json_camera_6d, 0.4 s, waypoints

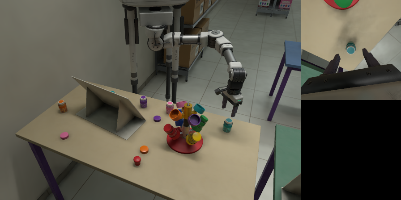R 424 56 1219, 2 81 59, -36 -55 75, 69. Base. Camera 926, -2 -81 -59
{"arm": {"position": [0.424, 0.056, 1.219], "rotation": [-0.933, 0.226, -0.281, -0.360, -0.549, 0.754], "gripper": 0.069}, "base": [0.000, 0.000, 0.000]}

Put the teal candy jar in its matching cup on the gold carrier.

{"arm": {"position": [0.443, 0.113, 1.266], "rotation": [-0.933, 0.229, -0.279, -0.361, -0.546, 0.756], "gripper": 0.069}, "base": [0.000, 0.000, 0.000]}
